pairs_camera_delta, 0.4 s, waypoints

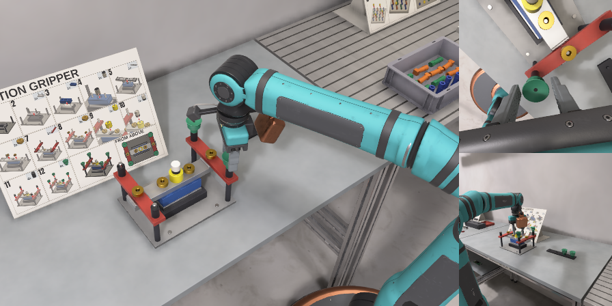R 1 9 1204, -5 69 72, -22 -71 67, 50. Base. Camera 1031, 4 -70 -72

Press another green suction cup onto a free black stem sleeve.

position x=+2 y=-14 z=-10
